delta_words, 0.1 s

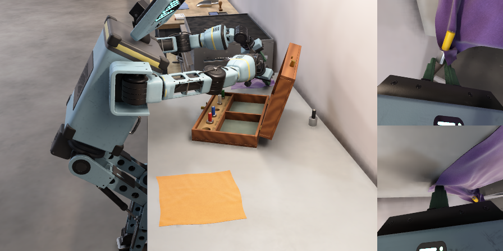R 364 778 1904, 45 73 51, -75 0 66, 0. L 365 734 2116, 59 77 24, -81 53 26, 23. Base. Camera 794, -2 47 88, 100 4 0

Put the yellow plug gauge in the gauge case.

R down 3 near 8 tipnear 2 cw 1 tipleft 2 L right 3 down 2 tipaway 0 close 10 B500500500
